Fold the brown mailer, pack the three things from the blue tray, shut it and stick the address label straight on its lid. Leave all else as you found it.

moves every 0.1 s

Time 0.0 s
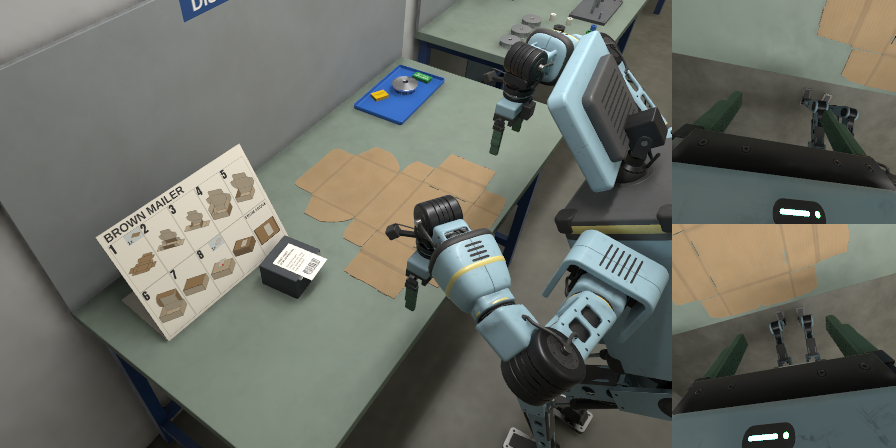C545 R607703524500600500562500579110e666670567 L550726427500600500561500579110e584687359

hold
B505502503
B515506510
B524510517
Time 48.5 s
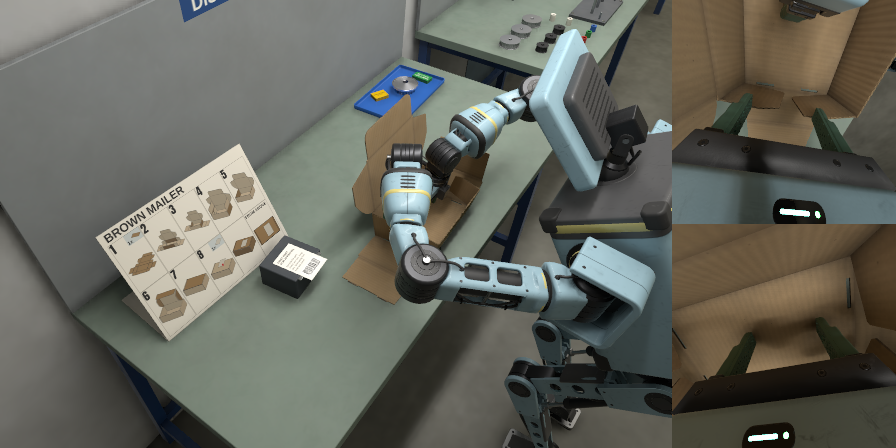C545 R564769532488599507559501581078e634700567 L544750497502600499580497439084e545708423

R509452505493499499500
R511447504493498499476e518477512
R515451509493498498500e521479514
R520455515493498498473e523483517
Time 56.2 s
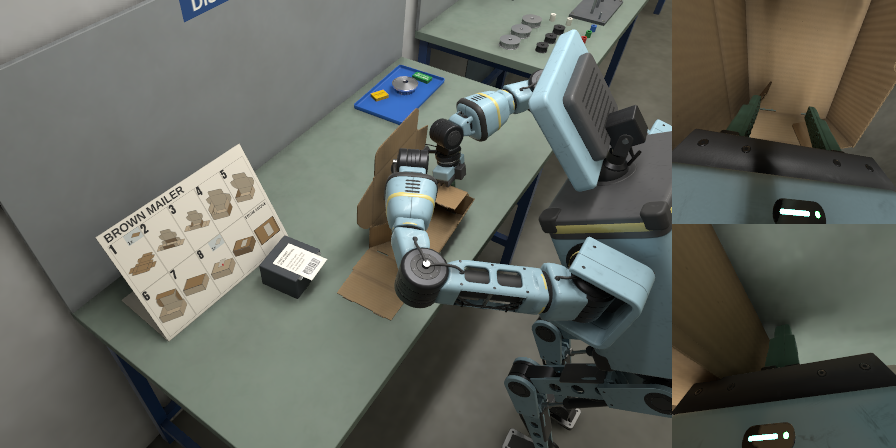C545 R585769540517597483555505583000e644703581 L545753497498600502579502439063e544709421

R508520499
R507518499 L497499497499498498519
R504514499 L495486492499496498500
R502511499 L491479482499494499533
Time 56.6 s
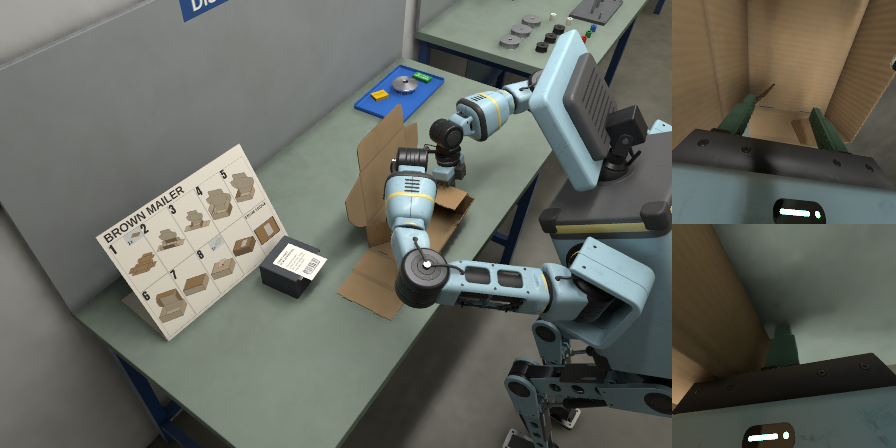C545 R585769540518597483555505583000e644703580 L544750495499600501581501441082e545708419

L488485470499493499500
L487493469499494499508
L491498479
L495500492
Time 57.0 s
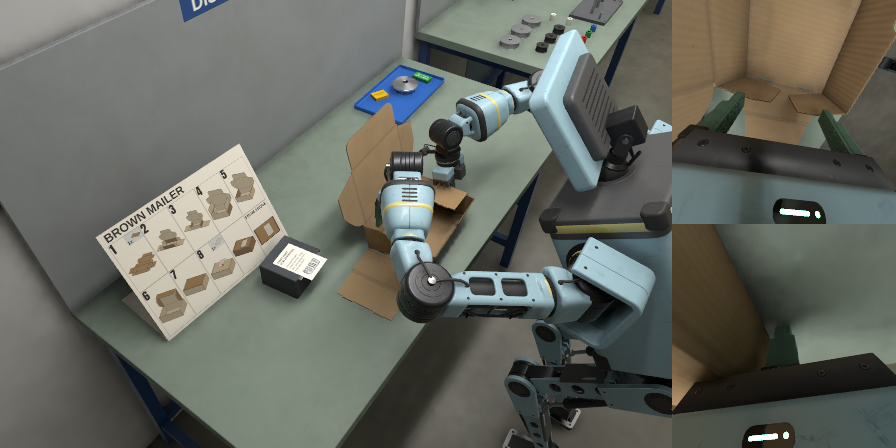C545 R584769540518597483555504584000e644703580 L541745484500600501585500448104e545707409

L497501498500499500500
hold
hold
L498509499499500500504
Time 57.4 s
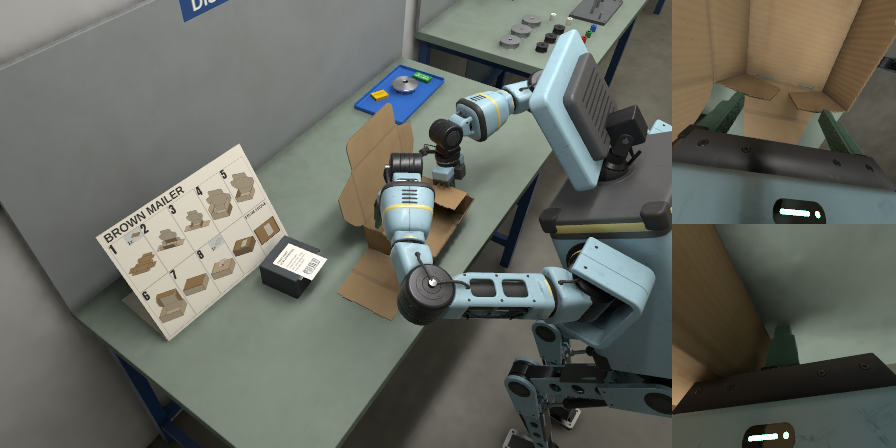C545 R584769540518597483555504584000e644703580 L540745483500600501586500449104e545707409

L498517498499499500500
L498517498e500504495
L498512500501500500481
L499512501500500499500
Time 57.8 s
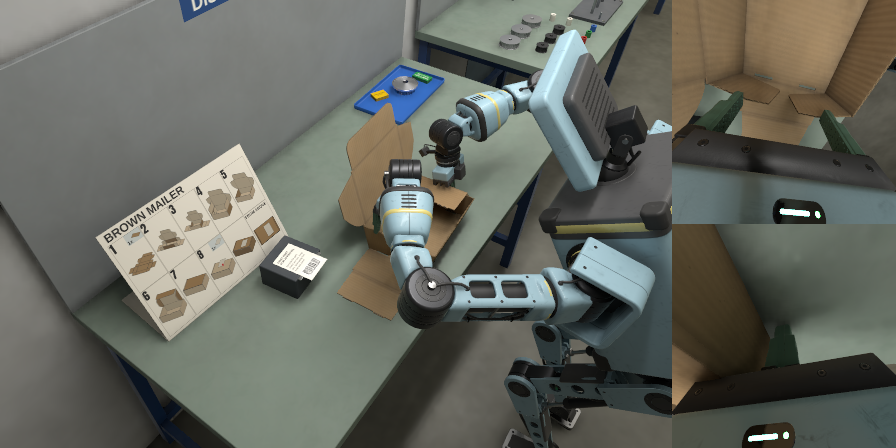C545 R584769540518597483555504584000e644703580 L540750483500600500586500449107e545709408

L500515502500500500467
L500516502500500500500
L500515502
L500515502
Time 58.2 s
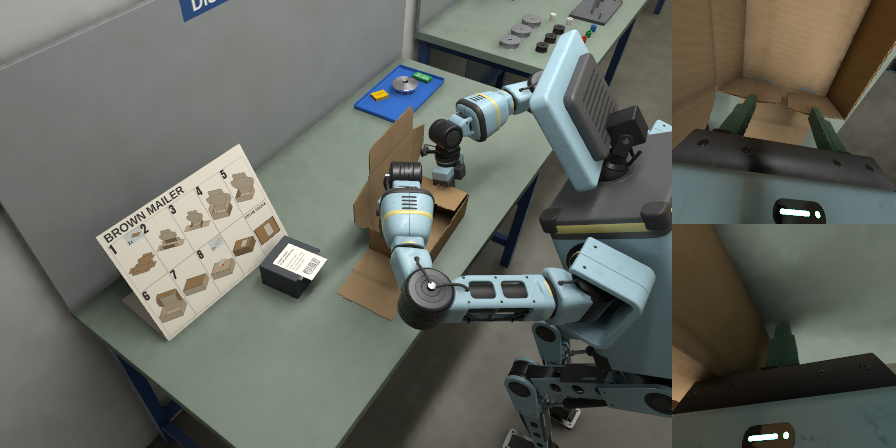C545 R585769540518597484555504584000e643703580 L540752483499600501586501449073e545710408

hold
R502512499
hold
hold
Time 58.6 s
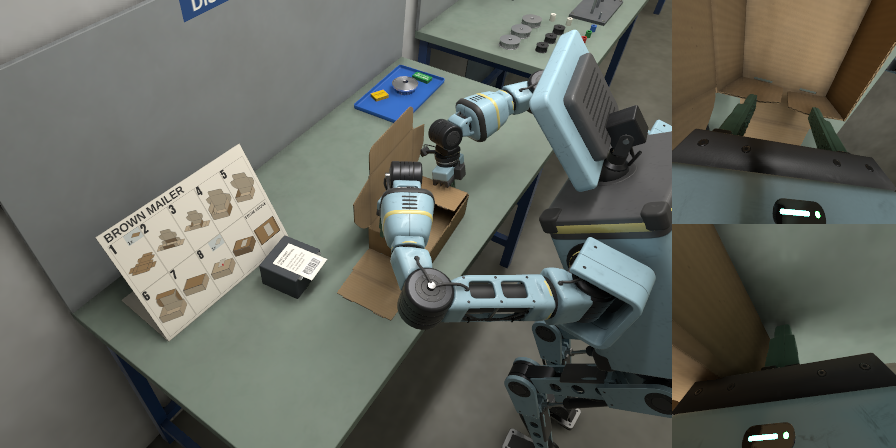C545 R585769540518597484555504584000e643703580 L540752483499600501586501449073e545710408

hold
hold
hold
hold
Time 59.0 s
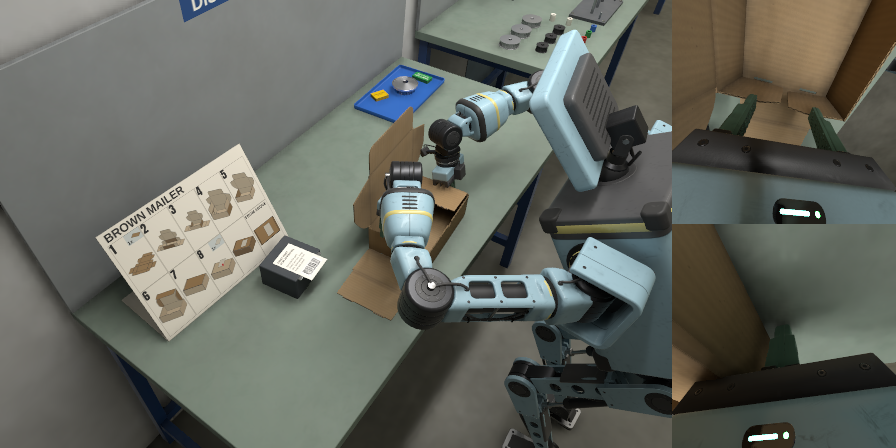C545 R585769540519597484555504584000e643703580 L540752483499600501586501449073e545710408

hold
hold
R507496501495500500514
R512480503489501505532
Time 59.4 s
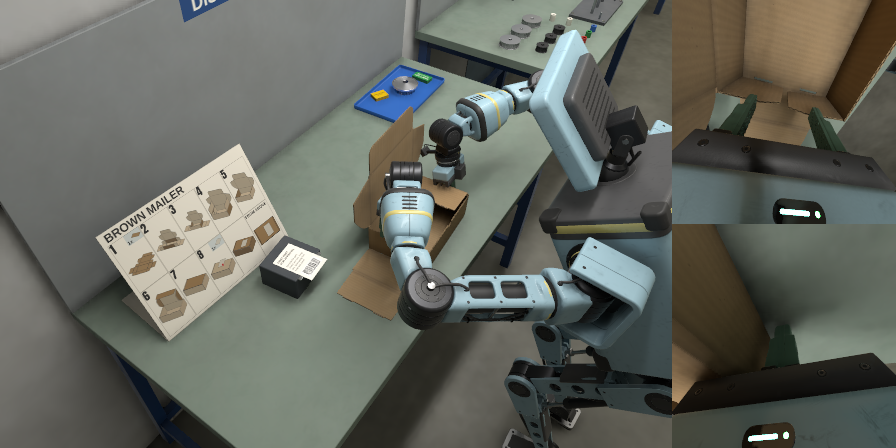C545 R585768540517597481555507583002e645703581 L540752484499600501586501449073e545710408

R511473507486503507500
R507474508485504508532e532499522
R505482509484505509500
R504487509484505509509
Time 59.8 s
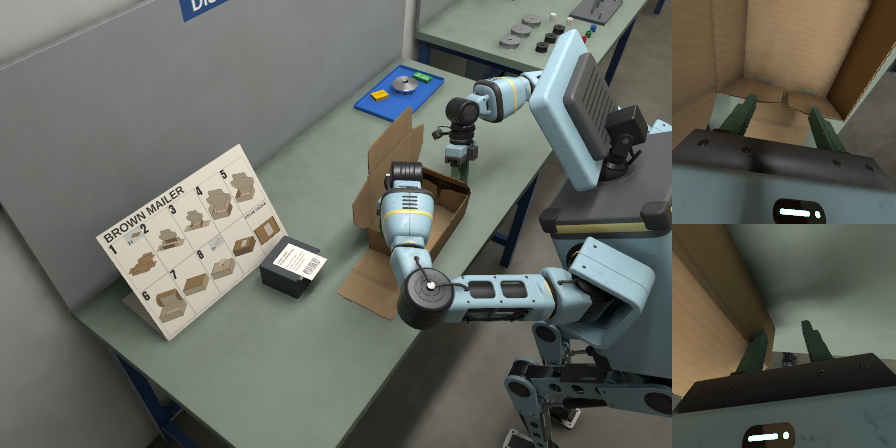C545 R590757543502591459557532576048e660704592 L540752484499600502586502449073e545709408

R502492506484505509500
R499492502485504509500
R494490493487504508500
R489488485490503506500
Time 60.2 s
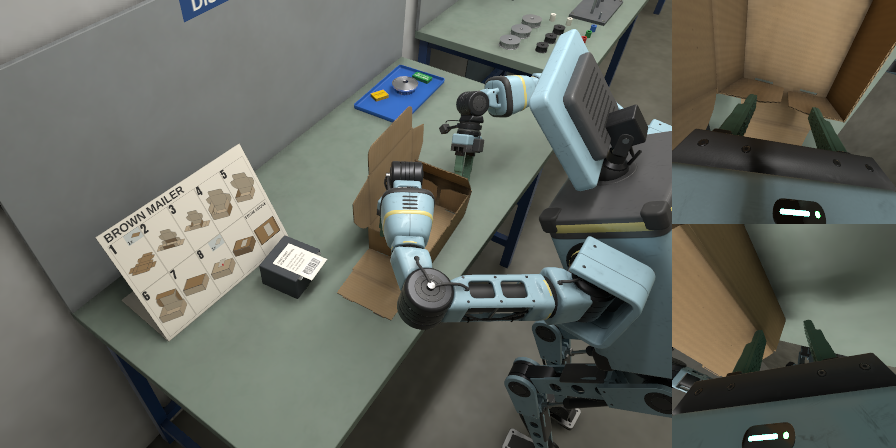C545 R590754544489581442556553564054e670710598 L540752484499600502586502449073e545709408

R486488480e491496496
R485490478498500500500
R485495480499500499500
R487501483499500498497
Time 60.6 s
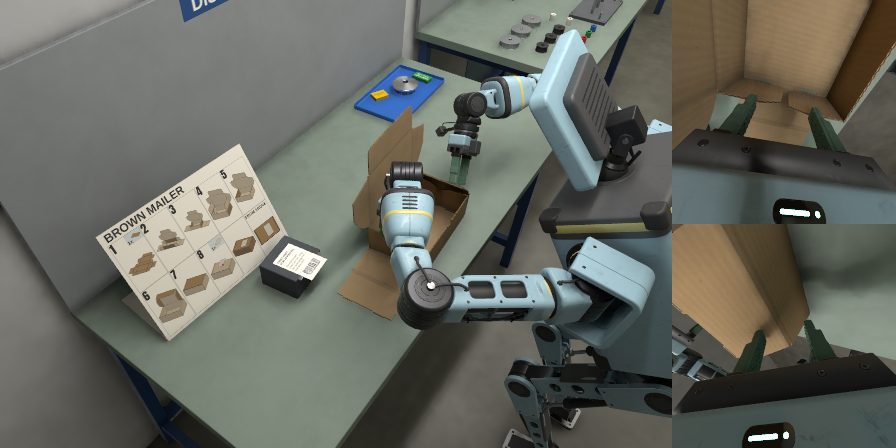C545 R584749534486576437555559559054e664709595 L540752484499600502586502449073e545710408

R489504487503499496500
R491504489508498495500
R494503493507498496500
hold
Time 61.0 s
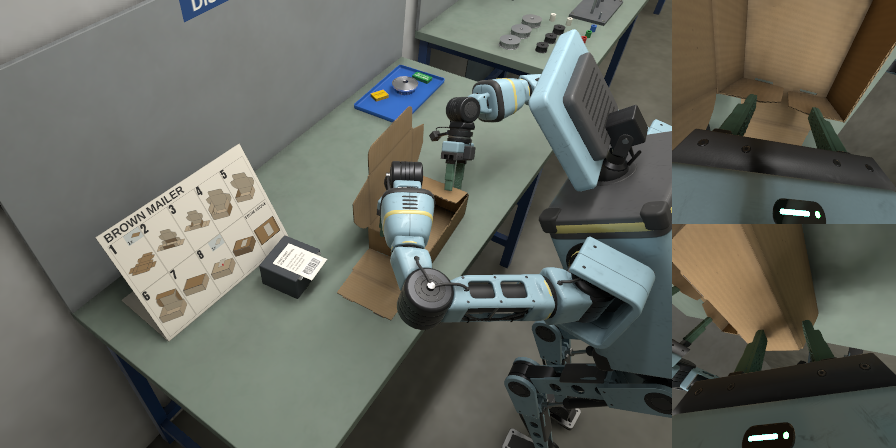C545 R581749530491581442557552564051e657706591 L540752484499600502586502449073e545710408

hold
hold
R498508499506498496500 L500514498
R497514498513496491496
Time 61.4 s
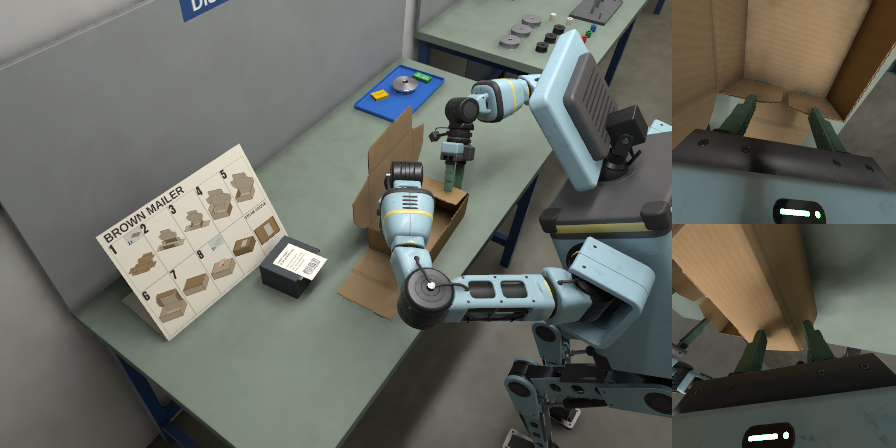C545 R581750530494583445557548566051e655706590 L540752484499600502586502449073e545710408

R497515499516495489500e474484478
R499514500516495490500e475484477
R499515500515494490500
R499519500515495490491
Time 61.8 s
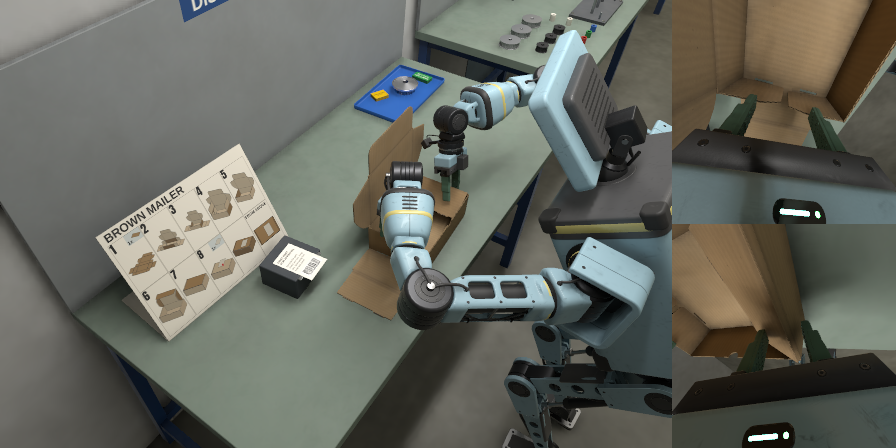C545 R581756529510593465557523579047e645700580 L541752484499600502586502449073e545710408

R499520501514495491500
R500520503512496492472
R502518504509497495500
R501517502505498497500
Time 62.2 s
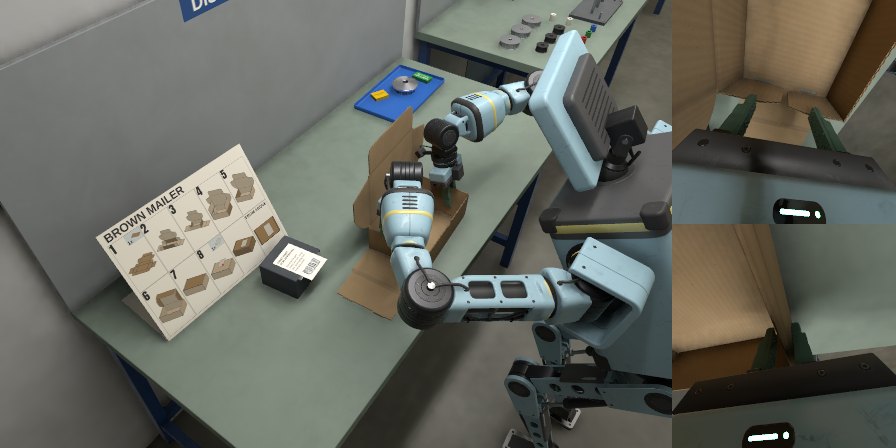C545 R582762531522596484554502584017e638699573 L541752484499600501586502449073e545710408

R500517500
R501516500
R501512500
R500508500
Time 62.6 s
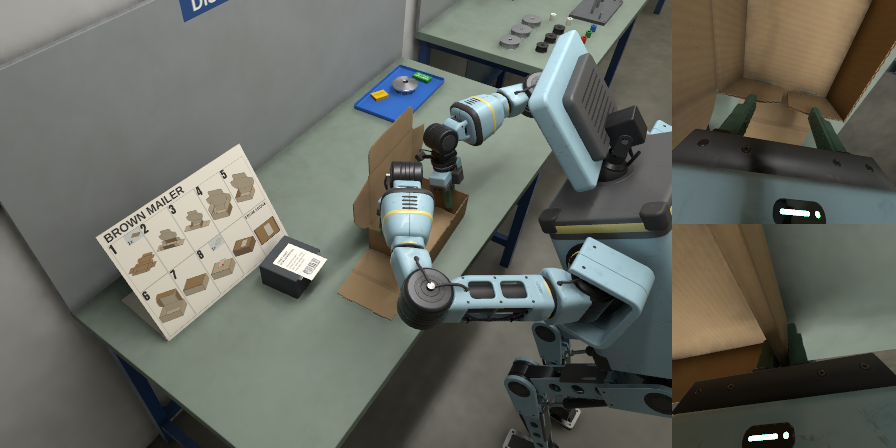C545 R582766532523596485553500585012e638701573 L541752484499600502586502449073e545710408

hold
hold
hold
hold
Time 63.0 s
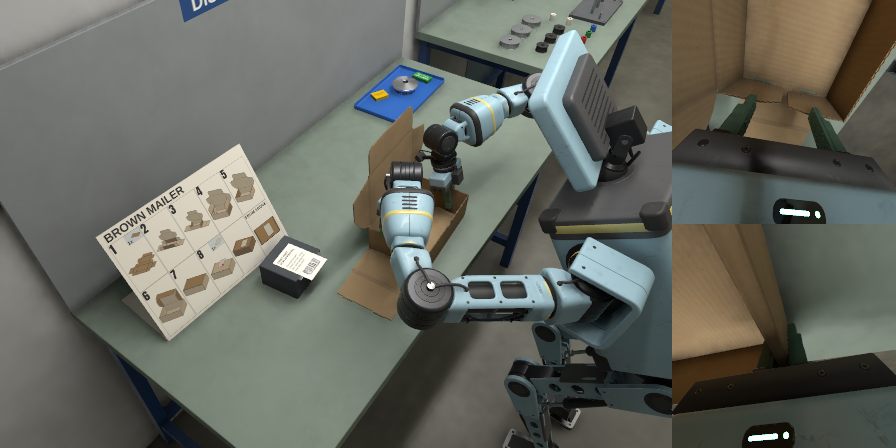C545 R583766532524596485553500585012e638701573 L541752484499600502586502449073e545710408

hold
hold
hold
R500509499500500500497
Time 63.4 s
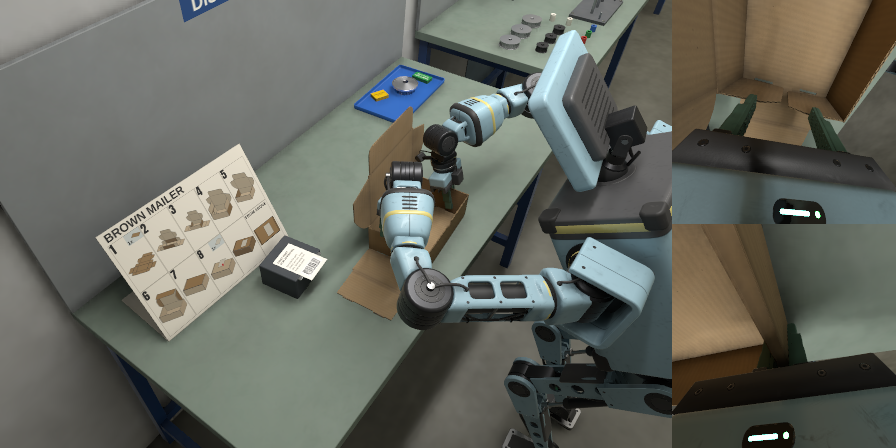C545 R583766532524596485553500585011e638701573 L541752484499600502586502449073e545710408

R501515499e499503500
R501519498
R501522498
R501522498
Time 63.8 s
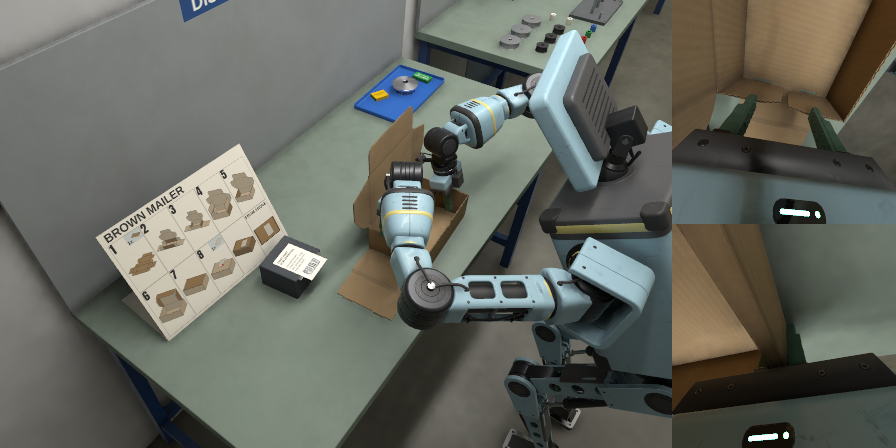C545 R583769532522597487553500585009e638701573 L541752484499600502586502449073e545710408

R502522497
R502521497498500498496
R502520497498500497508
hold
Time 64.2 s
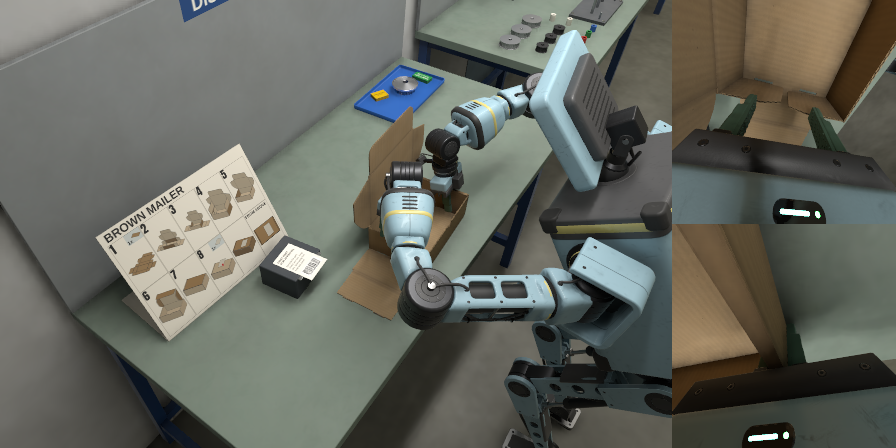C545 R582770532520597488553500585010e638701573 L541752484499600501586502449073e545710408

hold
hold
hold
R503513496496500495519
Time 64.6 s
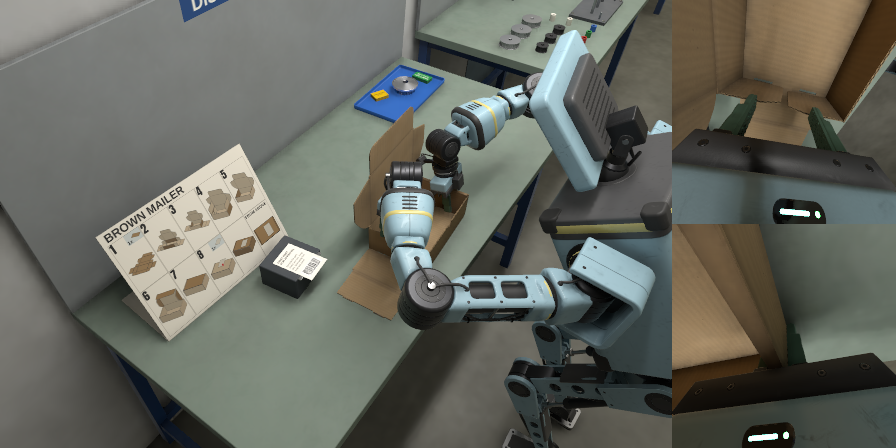C545 R582770532519597488553500585010e638701573 L541752484499600501586501449073e545710408

R503507496496500495524
R502501497
R500493498 L499512497499499499495
R495476500 L498498493499495499500
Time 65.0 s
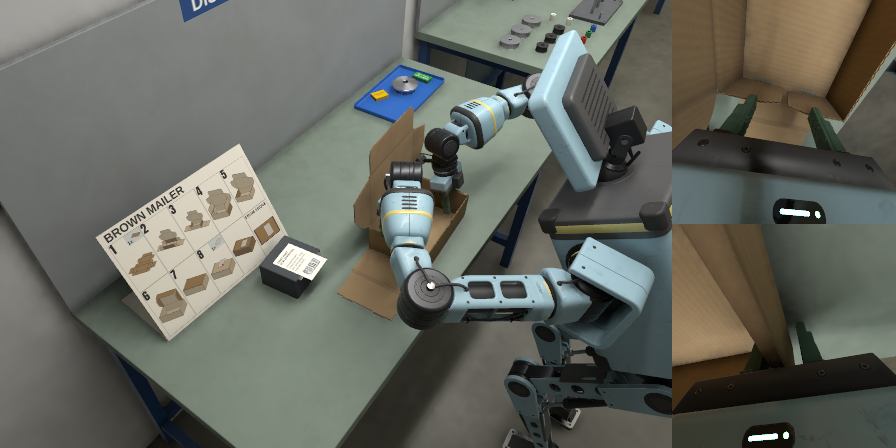C545 R583769532522597486553500585034e638702573 L541752484500600501586501450067e545710408

R489457502e496480489 L496483487499489499490
R487449501e495476485 L494480481500480500500
R486452500501500501522e495479484 L493488476500472500489
R483468493504500506500e495483485 L492498473500468500500
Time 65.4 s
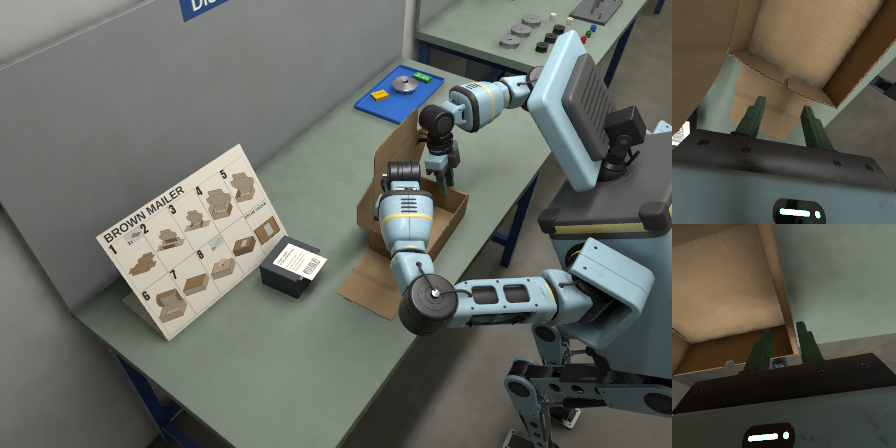C545 R577749532523596486553500585042e636693568 L538746476500600500597500476046e546708401

R480484487507500511535e496484486 L491500473500468500489
R478494481509500514500e496486485 L491500472500469500500
R478497480509500514510e495488484 L491500471500468500489
R485499486506500510500 L491500471500468500500
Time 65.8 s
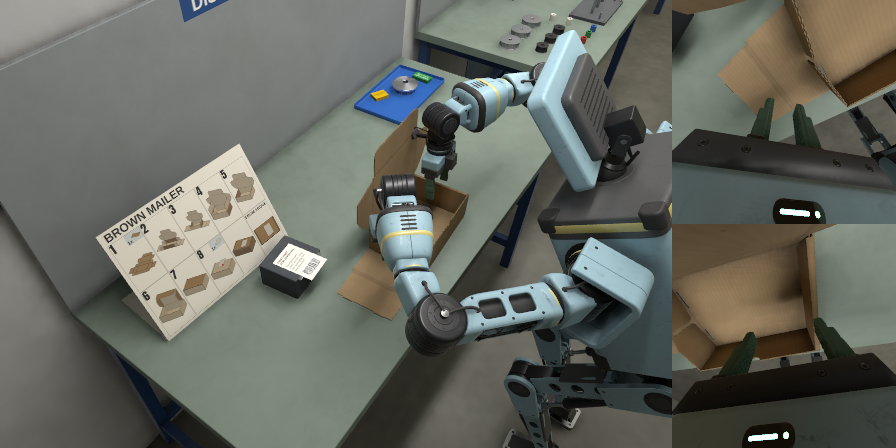C545 R568744525505600497553500585080e634687561 L535746464500600500597500523024e549708390

R493500493503500505500 L490500472500468500489
R497501498 L491501472500468500500
L491500472500468500487
L491500471500468500500e511500479
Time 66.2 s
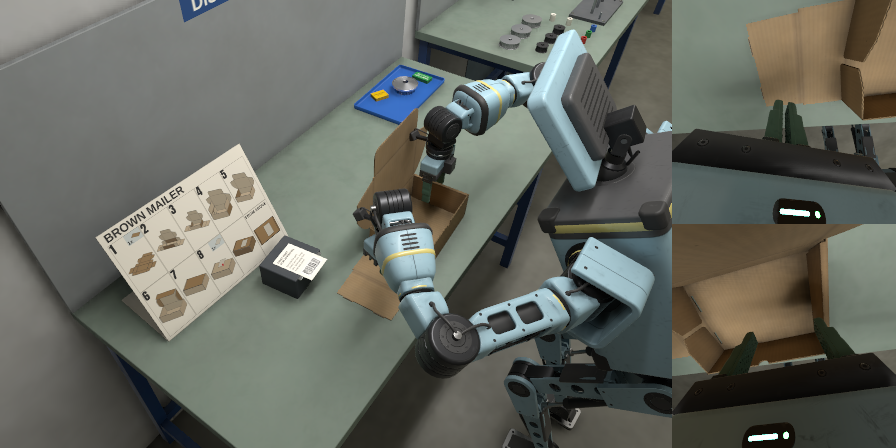C545 R566744523500600500553500585080e634686560 L531746453500600501579500561006e553710380

L492500473500470500500
L495500482500480500500
L497501492499491500500
L498501498499497500500
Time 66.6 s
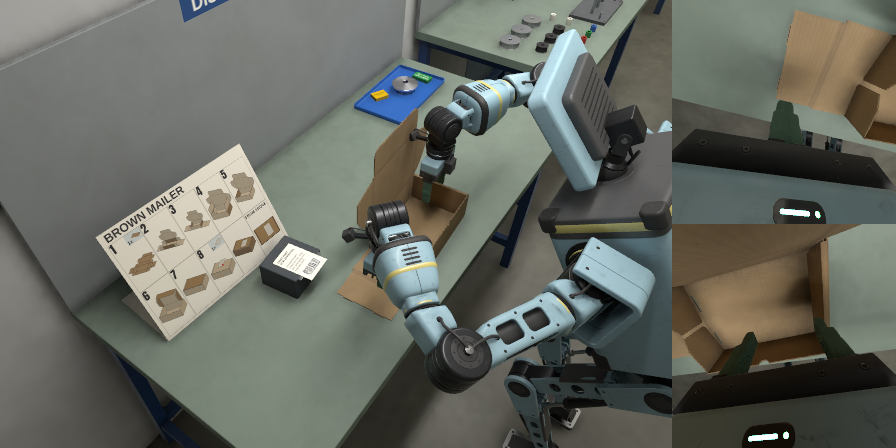C545 R566744523500600500553500585080e634686560 L529746443500600500551500586000e557710375

hold
hold
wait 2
R501500500 L501500500
L502499499
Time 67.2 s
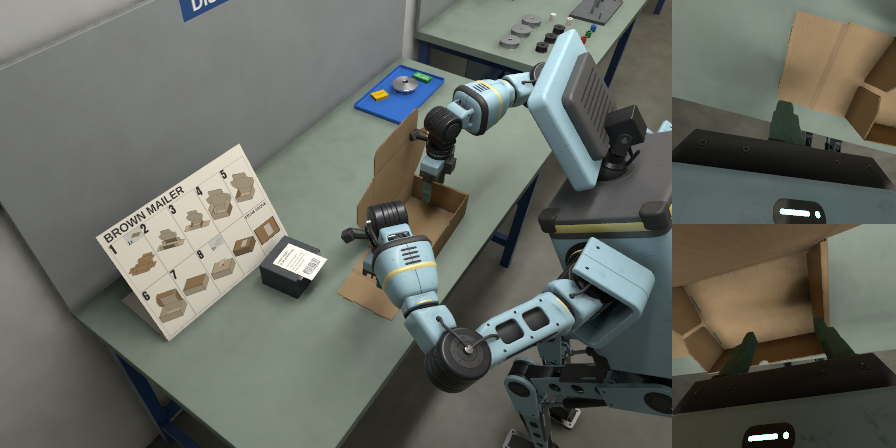C545 R566744523500600500553500585080e634686560 L528746443500600500551500586000e557710375

R501499500
hold
hold
hold
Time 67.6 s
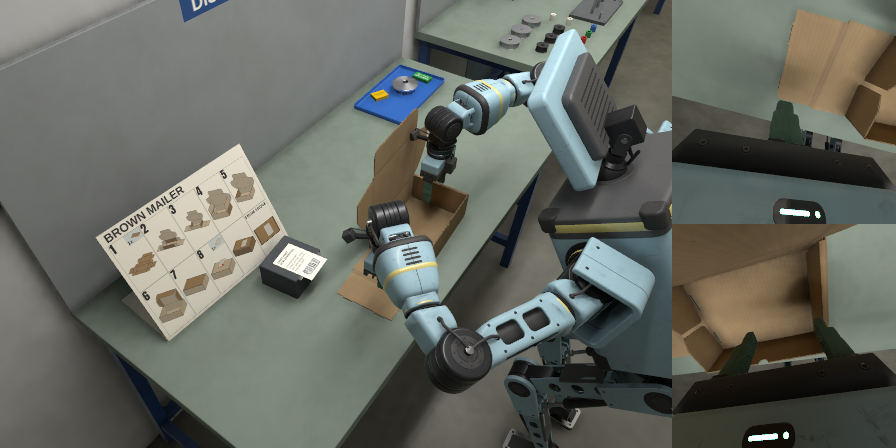C545 R567744523500600500553500585080e634686560 L529746443500600500551500586000e557710374

R496520498 L496517495
R493539496 L493535491
R493548496e490523498 L491543488500501500500
R495545498e493520499 L491540489
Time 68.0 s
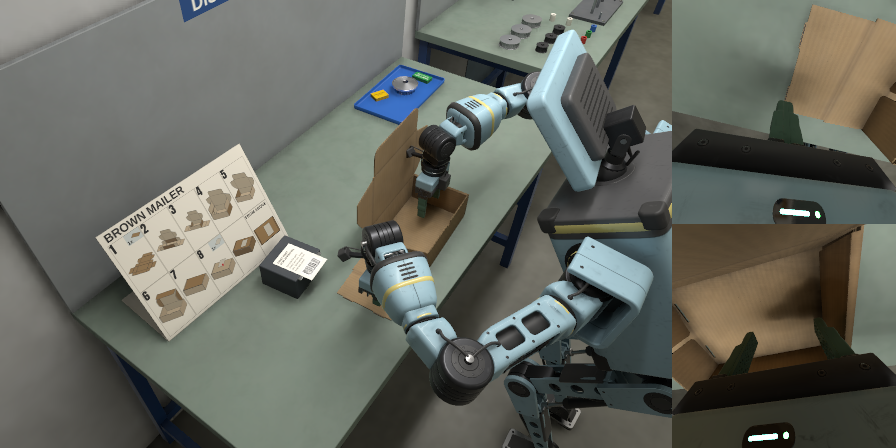C545 R564760522500600500553500585080e631692559 L526760439500600500551500586000e559714371

R499539499e493520500 L494536492
R500531500e496515501 L497530495
R500525500 L499524498
R500520500 L500516499
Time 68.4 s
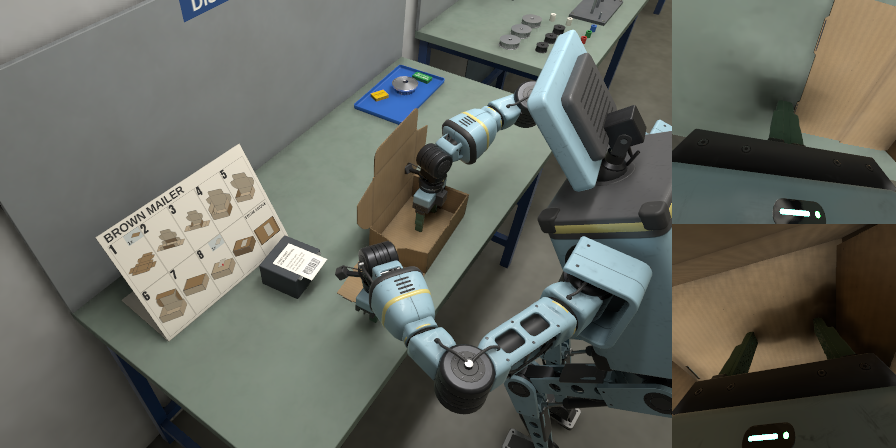C545 R564771522500600500553500585079e629699559 L525772437500600500551500586000e560717369

R500512500 L500508500
R500513500
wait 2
L501505503
L502505507
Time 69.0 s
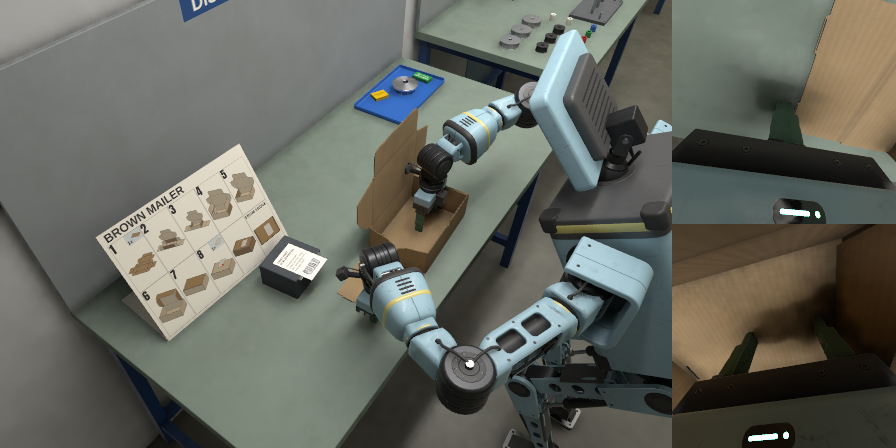C545 R564771522500600500553500585079e629700559 L525772437499600500551500586000e560717369

L504504509
L504503510
L502499507
L502493506
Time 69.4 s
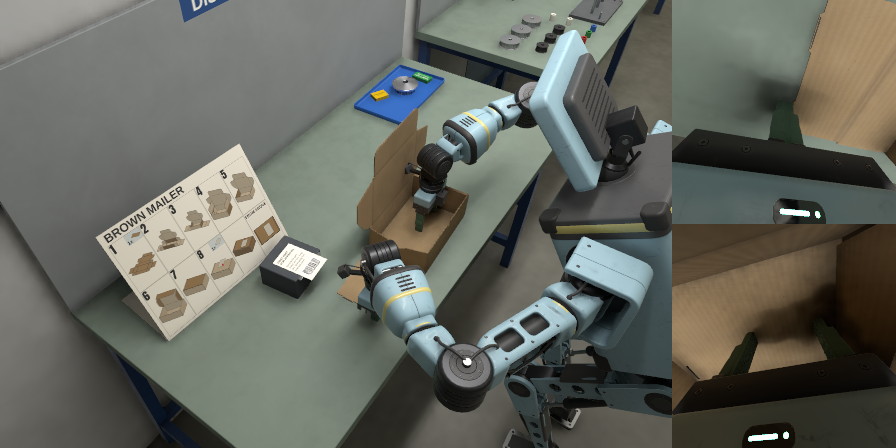C545 R564771522500600500553500585079e629700559 L526772439499600499551501586000e559717371

L503484508
L504479510502501499500e498491502
L507476514507501496500
L509475517513500492500
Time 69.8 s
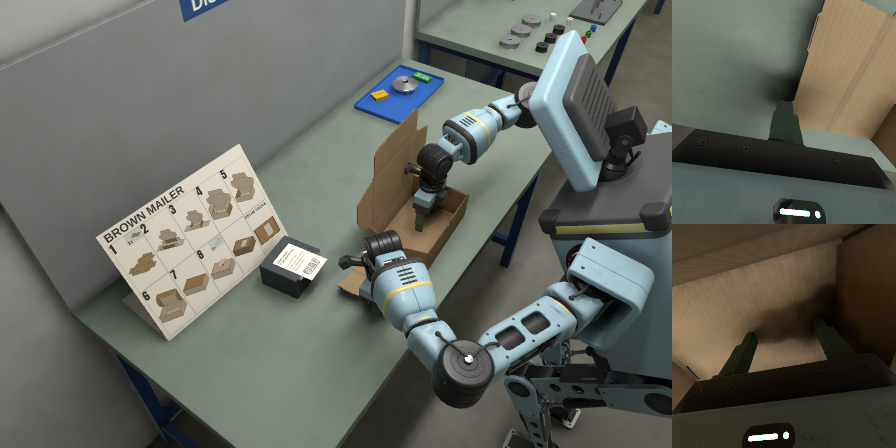C545 R564771522500600500553500585079e629700560 L527763440501600502551498586000e559715371

L512479522517500489500
L514486526518501489500
L514491525518501489500
L511496520517501488500
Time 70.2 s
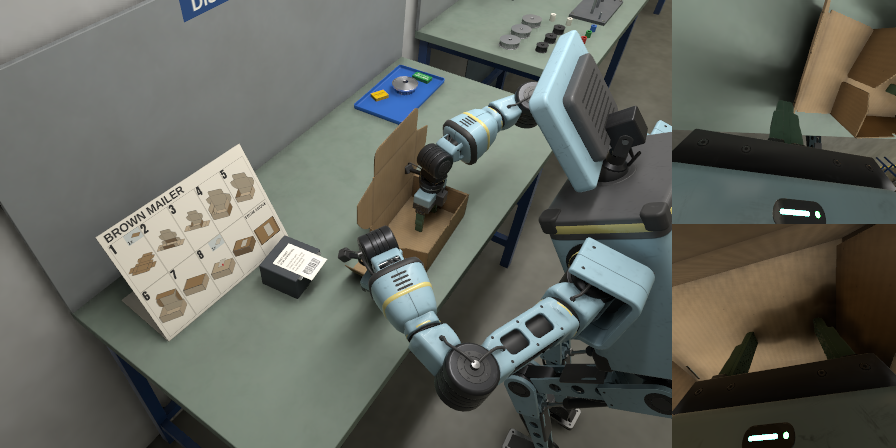C545 R564771522500600500553500585079e629700559 L532755449515595526549470582000e560715369

L506501513517500489500
L504510509517500490500
L504520509514500491500
L505527510509500494500
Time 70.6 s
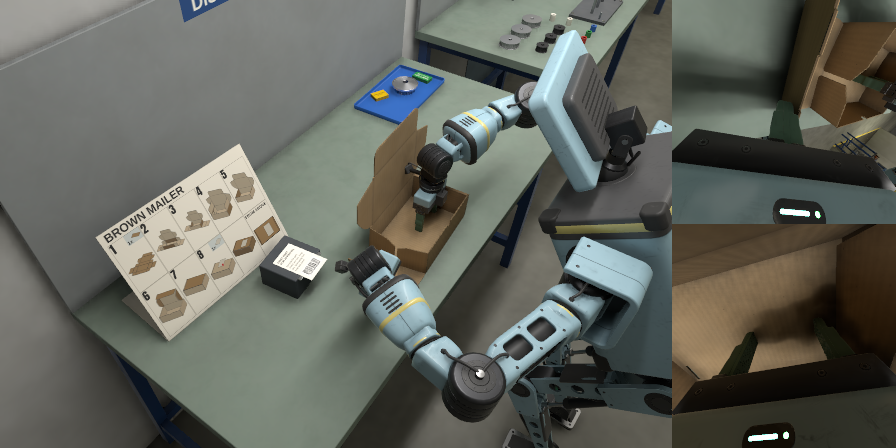C545 R564771522500600500553500585079e629700559 L534759453528584547543445572000e563717365

L505529510505500497500
L505525509502501498500
L506503511500501496500
L507480513499500493522
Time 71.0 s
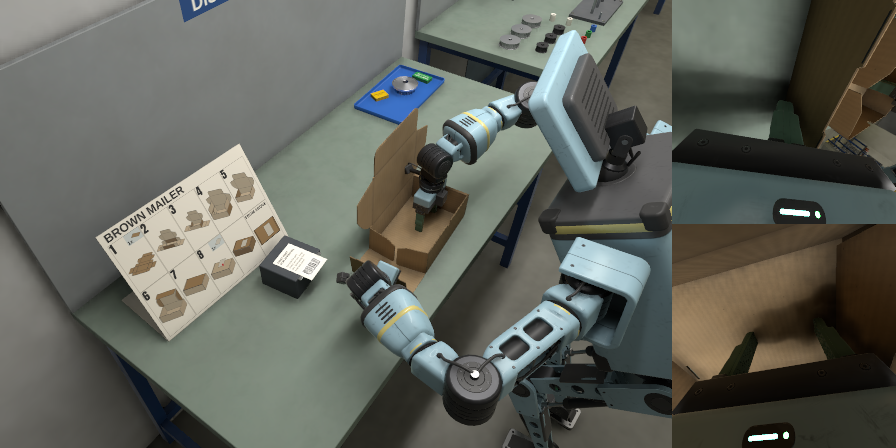C545 R564771522500600500553500585079e629700560 L536766456532580551541440569000e562719366

L509472515498500492500e490492513
L509476516496500492540
L510481519494500491532
L512485524494500490500
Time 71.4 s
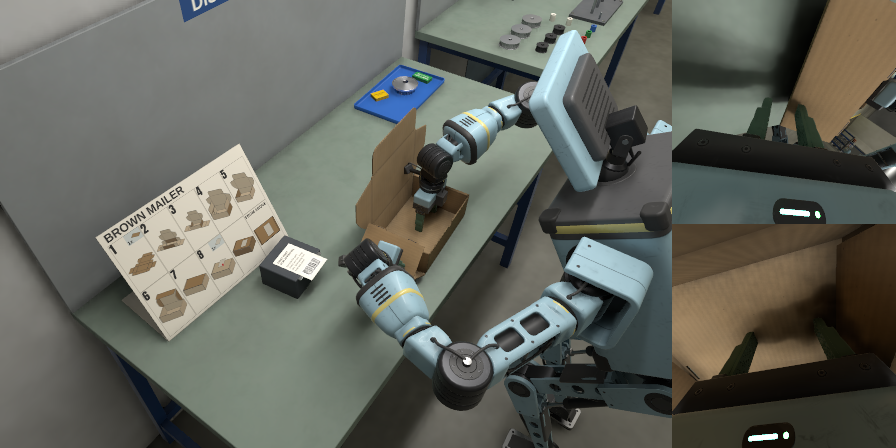C545 R564771522500600500553500585079e629700559 L540755462542578547533439572040e558717372

L516487533494500491500
L520491537495499493500
L513496526496499496500
L503501510
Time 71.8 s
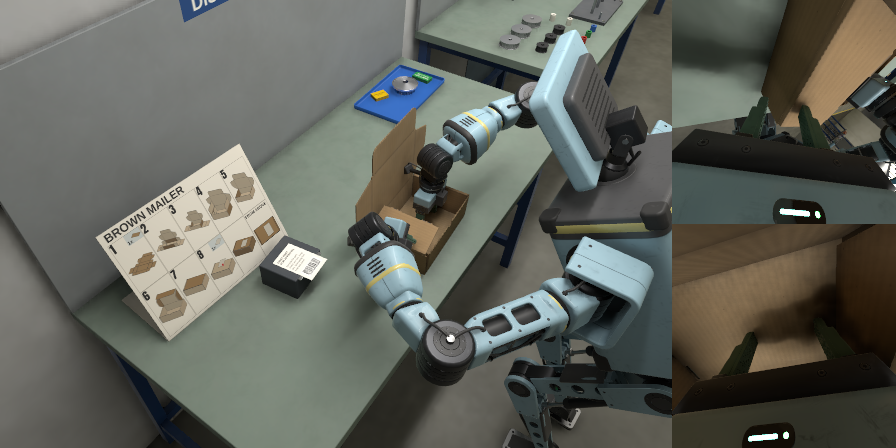C545 R564771522500600500553500585079e629700559 L548750474550576542527440576044e552716383

hold
L498503501
L498502503499499500508
L502500509
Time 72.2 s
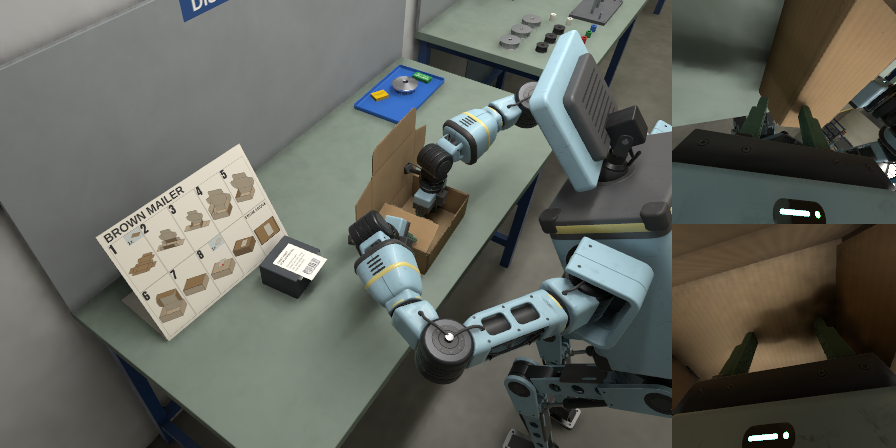C545 R564771522500600500553500585079e629700559 L548750475550575542526440576044e552716383

L506498515498500501500
L508499516495502503500e494493515
L507503513491503506500e493490519
L504509508487504508500e492488525
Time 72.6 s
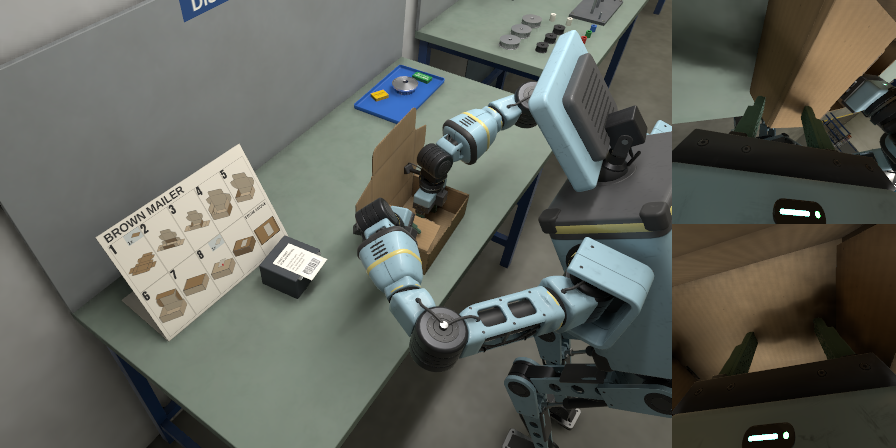C545 R564771522500600500553500585079e629700559 L551750481548580536530447579052e549713389

L501513504484505509496e493489525
L499514502484505510500e493492528
L499515501484505510497e494494527
L499516500484505510500e495493528
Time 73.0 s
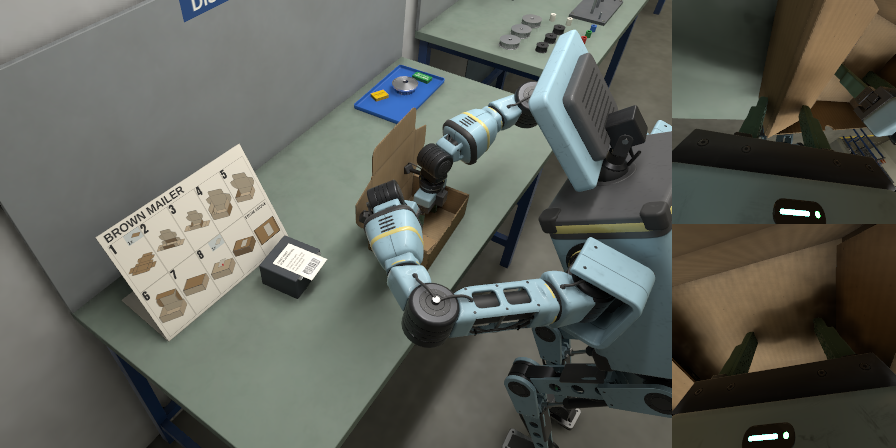C545 R564771522500600500553500585079e629700559 L552755482538592513542470586045e546710400

L498517500484505510493e496492528
L497519499486505509500
L497521499488504507490
L497519496491503505490
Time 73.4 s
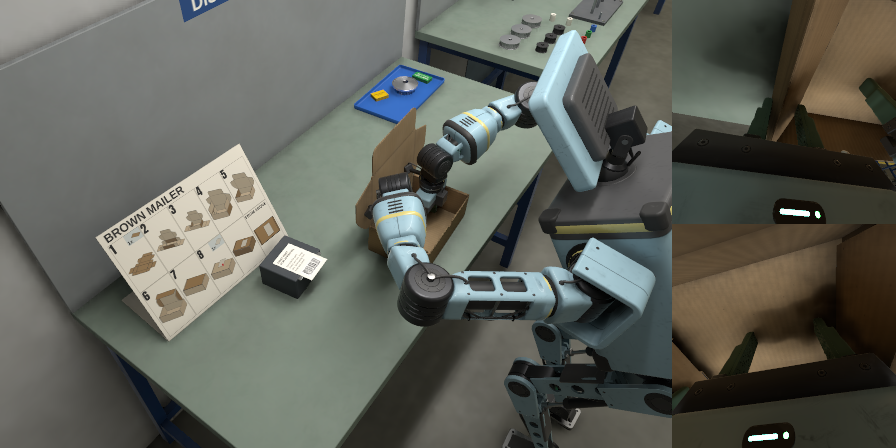C545 R564771522500600500553500585079e629700559 L551761481526596491550495586030e545708410

L498518496495502503490
L496516494497501501490
L495510494499500500483
hold
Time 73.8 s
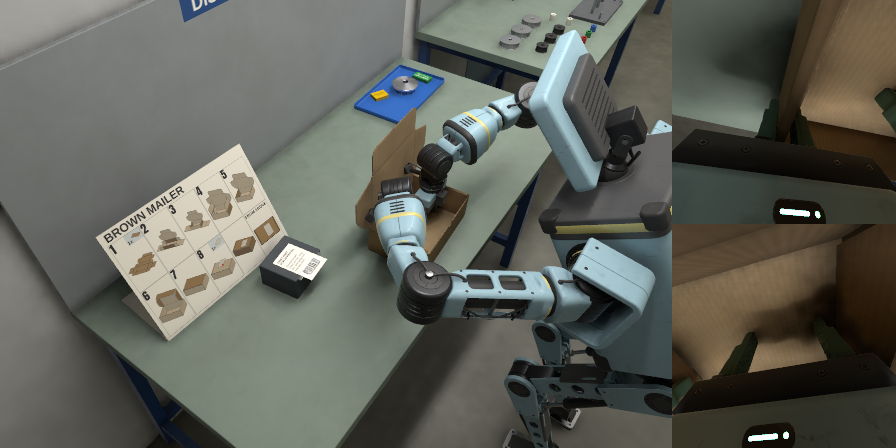C545 R564771522500600500553500585079e629700559 L550765479523596486552500586014e545709411

hold
L499505500
L499505500499500500497
hold
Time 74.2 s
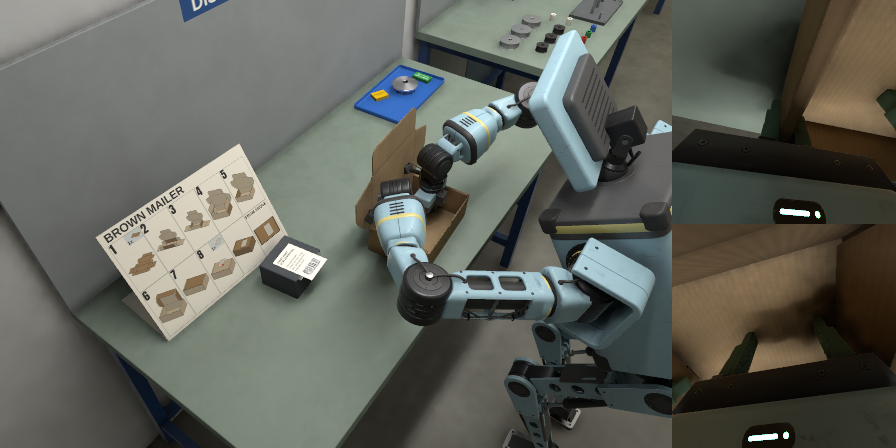C545 R564771522500600500553500585079e629700559 L550766479523596486552500586012e545709410

L499505500
hold
hold
hold
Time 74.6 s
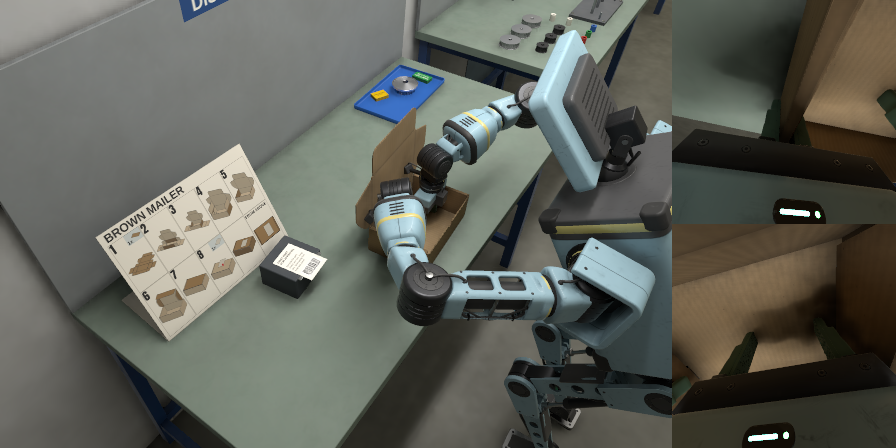C545 R564771522500600500553500585079e629700559 L550766478523596486552500586011e545709410

hold
L500511500
L501517500
L501520499
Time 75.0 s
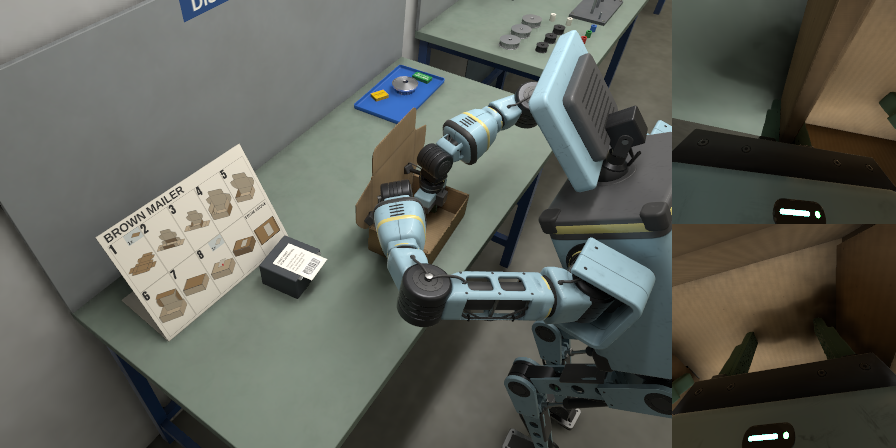C545 R564771522500600500553500585079e629700559 L550768478523596486552500586011e545710410

L501520499
L502521499499500499500
L503522498
hold
